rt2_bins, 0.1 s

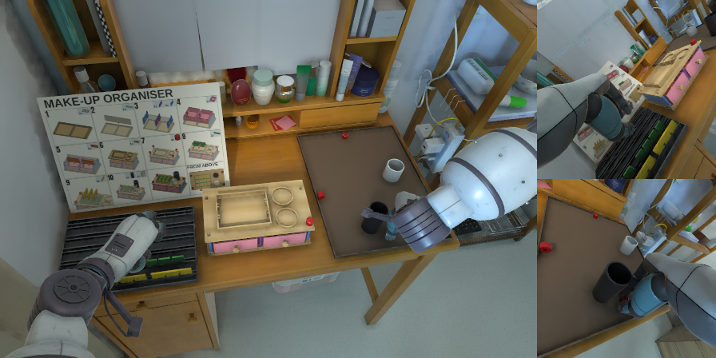R 531 -65 777, 1 -1 -100, 63 -77 2, 5, tips 21 39 154, 24 74 156, 9 55 93. L 647 506 892, 40 -13 -91, -66 65 -38, 20, tips 21 -38 153, 29 -78 155, 5 -78 154. Base. Camera 223 442 1605, 55 -26 -79, -39 -92 4

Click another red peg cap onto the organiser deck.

0 127 128 129 128 128 128 255 129 131 127 129 125 127 128 127 126 128 128 128 128 128 128 211 128 128 128 128 128 128 128 128 128 128 128 128
